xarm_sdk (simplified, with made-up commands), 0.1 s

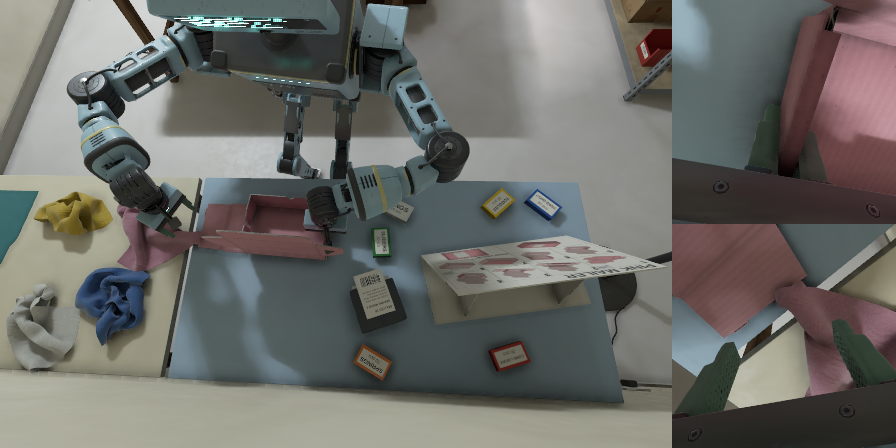R 580 -227 113, 0 0 -100, 95 -32 0, 80. L 517 172 23, 1 -1 -100, 10 -100 1, 9. Base. Camera 810 310 980, -32 -12 -94, -20 98 -6
right.set_servo_cartesian([579.9, -227.3, 113.4, -179.9, 0.1, 71.4])
right.set_gripper_position(620)
left.set_servo_cartesian([516.9, 171.7, 22.9, 179.5, -0.6, 5.7])
left.set_gripper_position(70)
base.move(0.0, 0.0, 0.0)

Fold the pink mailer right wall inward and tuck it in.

right.set_servo_cartesian([599.3, -258.0, 105.4, -180.3, 0.4, 91.4])
left.set_servo_cartesian([515.4, 176.8, 7.3, 180.3, 0.2, 5.9])
left.set_gripper_position(52)
